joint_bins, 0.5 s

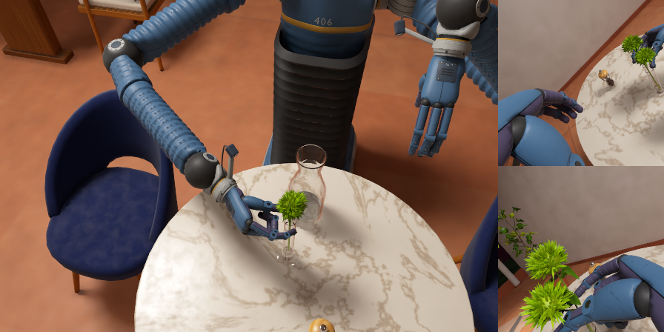R joints 90 37 -86 90 134 -14 30, 856 51 203, -19 96 -23, 98 19 0, 32, tips 16 8 144, 15 73 142, 6 35 80, -9 32 71. L joints 82 44 -34 117 61 -115 48, 673 272 371, 0 0 -100, -100 0 0, 116, tips 15 27 139, 23 -111 142, 6 -111 142, -11 -112 137. Torso joints 230. Camera 1329 116 1003, -59 -19 -79, -27 96 -4

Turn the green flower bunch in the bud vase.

128 128 128 128 128 128 128 18 128 132 128 128 123 128 128 128 128 128 128 128 128 128 128 128 128 128 128 255 128 128 128 128 128 128 128 128 128 128 128 128 128
